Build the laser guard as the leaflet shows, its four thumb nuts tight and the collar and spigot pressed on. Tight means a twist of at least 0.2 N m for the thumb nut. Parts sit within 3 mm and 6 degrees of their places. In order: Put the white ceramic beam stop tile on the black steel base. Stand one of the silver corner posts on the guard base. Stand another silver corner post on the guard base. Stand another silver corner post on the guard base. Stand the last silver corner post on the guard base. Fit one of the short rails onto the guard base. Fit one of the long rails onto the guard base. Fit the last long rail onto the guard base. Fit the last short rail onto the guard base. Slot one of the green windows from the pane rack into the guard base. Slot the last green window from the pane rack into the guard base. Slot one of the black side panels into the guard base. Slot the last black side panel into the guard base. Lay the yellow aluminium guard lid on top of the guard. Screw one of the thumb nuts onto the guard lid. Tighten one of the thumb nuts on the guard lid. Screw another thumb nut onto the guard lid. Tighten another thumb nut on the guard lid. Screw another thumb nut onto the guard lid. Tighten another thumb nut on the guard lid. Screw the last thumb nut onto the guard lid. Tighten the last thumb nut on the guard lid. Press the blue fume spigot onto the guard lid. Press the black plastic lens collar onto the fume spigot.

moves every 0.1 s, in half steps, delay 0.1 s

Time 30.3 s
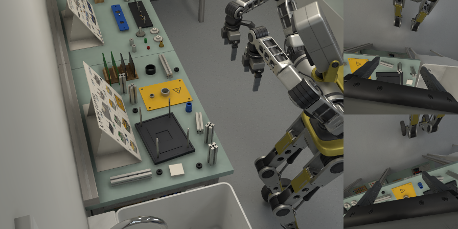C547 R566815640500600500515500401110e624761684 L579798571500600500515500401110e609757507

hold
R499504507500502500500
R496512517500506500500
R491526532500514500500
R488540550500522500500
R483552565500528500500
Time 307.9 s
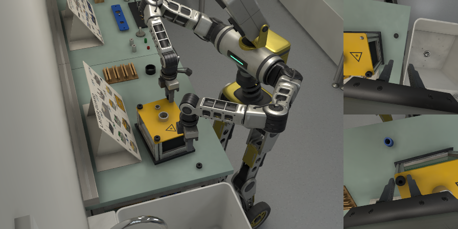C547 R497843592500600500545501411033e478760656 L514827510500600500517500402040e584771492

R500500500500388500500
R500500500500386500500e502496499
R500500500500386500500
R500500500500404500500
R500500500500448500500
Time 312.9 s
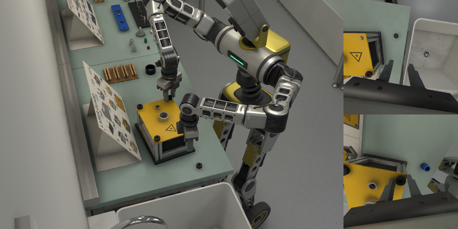C547 R497843592500600499561500579033e482753654 L514827510500600500517500402040e584771492

R500500500500394500500e490518508
R500500500500394500500
R500500500500396500500
R500500500501396502500e493516503
R500500500500394500500
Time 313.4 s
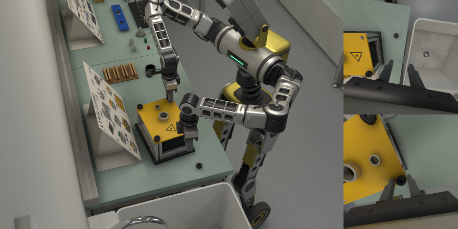C547 R497843593501600500469500595033e480757656 L514826510500600500517500402040e584771492

R500500500500394500500
R500500500500396500500e493516505
R500500500500396500500
R498500501500394500500
R500500500500394500500e502496499
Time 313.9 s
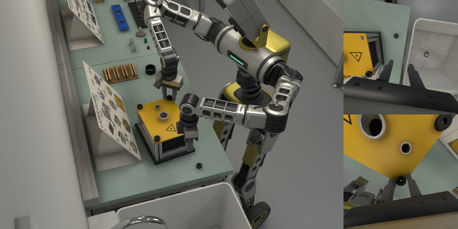C547 R497843592500600500404500529033e478761657 L514827510500600500517500402040e584771492

R502500499500394500500
R500500500500396500500
R500500500500396500500
R500500500500394500500
R500500500500394500500e502492499
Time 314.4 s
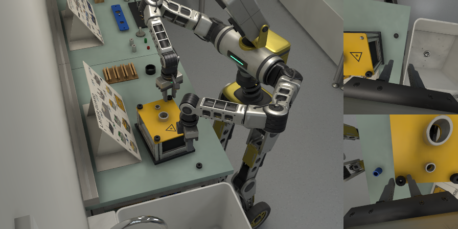C547 R497843592500600500422500437033e478761657 L514826510500600500517500402040e584771492

R500500500500396500500
R500498500500396500500
R500500500502398499500
R500500500500428500500
R500500500500470500500
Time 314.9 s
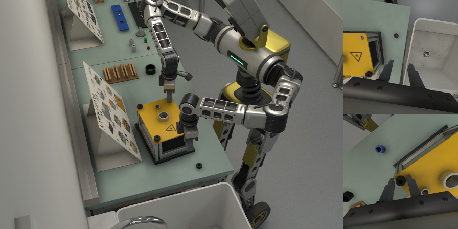C547 R497843592500600501504501400033e478761656 L514827510500600500517500402040e584771492

hold
R500500500500500500467
hold
hold
hold
R500500500500504500500
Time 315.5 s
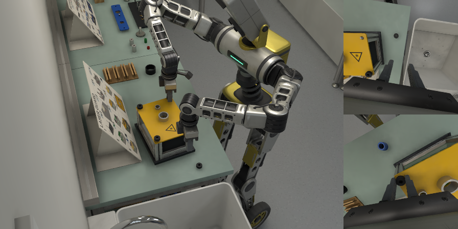C547 R497843593499600500511500401024e478761657 L514827510500600500517500402040e584771492

R500500500500536500500e500502500
R500502500500576500500
R500502500500598500500
R500504500500604500500e502490495
R500504500500606500500
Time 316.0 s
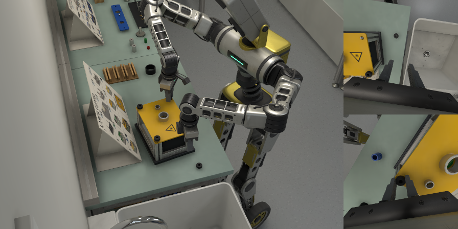C547 R497843593500600501457500410024e478760656 L514826510500600500517500402040e584771492

R500504500500606500500
R500504500500604500500e505490496
R500504500500604500500
R500504500500606500500
R500504500500606500500e506488493
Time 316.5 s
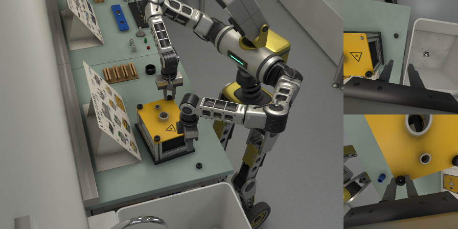C547 R497843593500600501401500485024e480757655 L514827510500600500517500402040e584771492

R500504500500604500500
R500504500500604500500
R502504499500606500500e506488493
R502504499500606500500e497506503
R502504499500604500500
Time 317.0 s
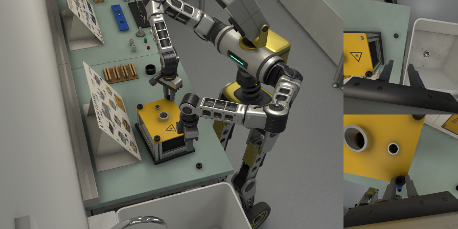C547 R497843593500600500432500573024e482753653 L514827510500600500517500402040e584771492

R502504499500604500500e503494497
R502504499500606500500e498502501
R502504499500608500500e496506501
R502504499500608500500
R499504498500608500500e502494495
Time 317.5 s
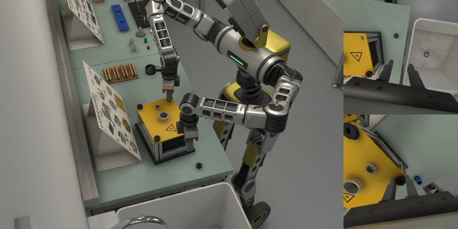C547 R497843593500600500520500598025e482753654 L514826510500600500517500402040e584771492

R499504498500608500500e494506502
R500502500500606500500
R498502501500574500500
R500502500500532500500
hold
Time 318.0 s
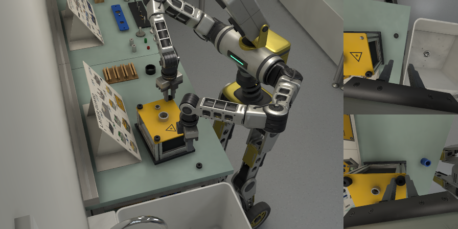C547 R497843592500600500584500555024e482751653 L514827510500600500517500402040e584771492

hold
R500502500500502500516 L504508505500494500500
R500500500 L511520511500488500500
R500488500 L521536520500478500500
R500470500 L529548525500468500500
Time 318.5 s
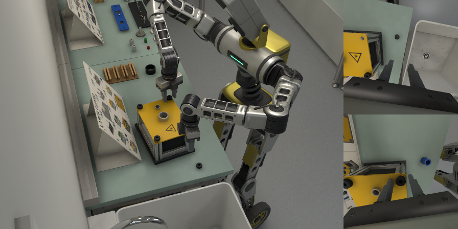C547 R497843593500600500585500553040e482751653 L516829512500600500523500403040e584771491

R497450503500494500500e508492531 L536558531500464500500
R494438511500488500500 L535560533500462500500
R481450529500484500500 L532562532500462500500
R470470549500478500500 L530566527502462499503
R457492569500472500500 L523570519502462499500
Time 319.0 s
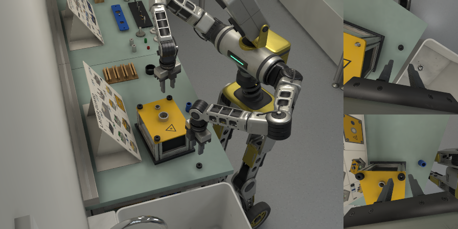C547 R494831597500600499579500561040e485750662 L525845520500600499554500416040e588776489

R449506583500470500500e508558600 L514574514500462500500e493526499
R447514588500468500500e513570598 L507574508500462500500e490526502
R447518588502468499500e521576595 L501568504500466500500
R444518587503468501500 L501554502500478500500
R444516587501468502500 L501540502501488502500
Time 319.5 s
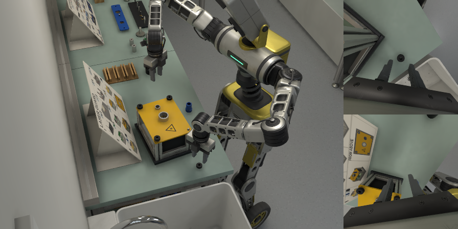C547 R481833619501600499559500581040e489765688 L527864523501600500579499438043e586784488

R450516585501468502500 L500520500
R455516576503472501500
R465512557503480501500 L499500498
R476508538503488501500
R488504518503494501500
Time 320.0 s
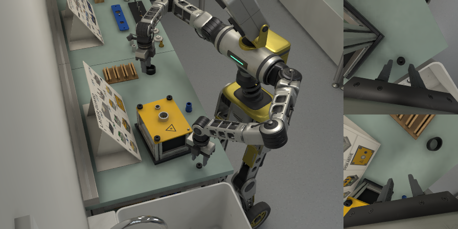C547 R470836637501600499538501593040e497787703 L527868523500600500581500441043e586787489

R494500507
hold
hold
L500508500
L500518500499500498500
L500528500
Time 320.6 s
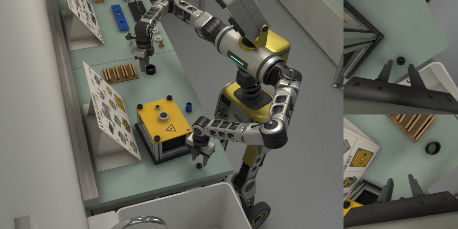C547 R469836639500600500536500593040e498789704 L527868523500600500581500441043e585787489

L500532500
L500528500
L500520500
L500510500
hold
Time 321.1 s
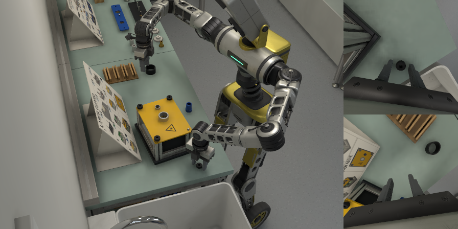C547 R469836639500600500536500593040e498789704 L527875523501600500581499441043e584791489

hold
L500500500500502500460
L500500500500502500460
L500500500500500500463
hold
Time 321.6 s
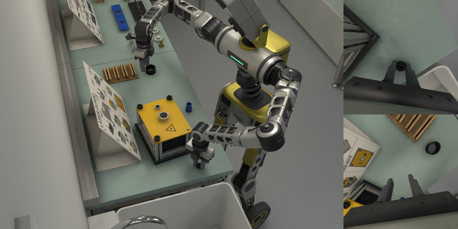C547 R469836639500600500536500593040e498789704 L527876523500600500580499440024e584791489

hold
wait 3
L500486500
L500468500
L501440502500494500500
L499418503500486500500
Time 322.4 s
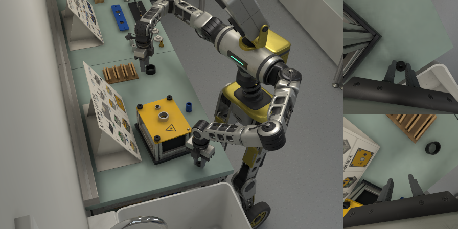C547 R469836639500600500536500593040e498789704 L527871523500600500581499441024e584789489

L497404508500476500500e509448501
L491402516502468499500e499446507
L484408535502464499500
L475416551499464498500
L471424561499464498500
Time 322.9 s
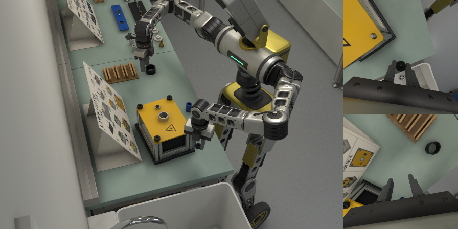C547 R469836639500600500536500593040e498789704 L525846528500600500593500464024e585777490

L468430566500466500500
L470440564500470500500
L473456556500472500500
L480490540502476499500
L487524527503482501500
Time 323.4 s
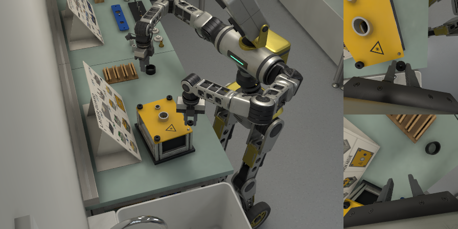C547 R469836639500600500536500593040e498789704 L517831545501600500600499494024e572767499

L494538513501488502500
L499534503500494500500
L500520500500498500500e496502501
hold
hold
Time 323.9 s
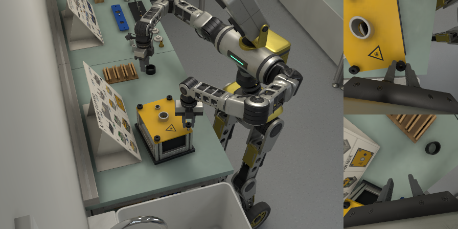C547 R469836639500600500536500593040e498789704 L516838546501600501600499500024e570770500

hold
L499508498
L499516498499498503500
L500518500
L501516502500500500500
hold
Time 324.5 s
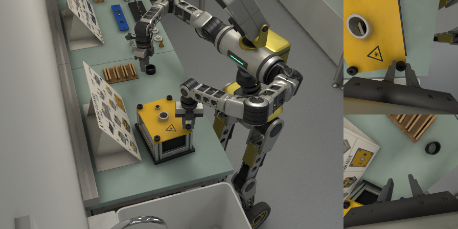C547 R469836639500600500536500593040e498789704 L516841546500600500600500501024e570771500

hold
hold
L498502501500540500500
L498502501500578500500
L500502500500594500500
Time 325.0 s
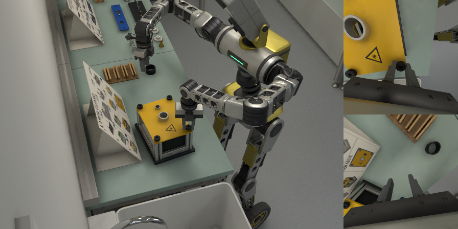C547 R469836639500600500536500593040e498789704 L516842546500600500599500490024e569772500

L500502500500596500500
L500502500500598500500e501508497
L500502500500598500500
L500502500500596500500
L500502500500594500500
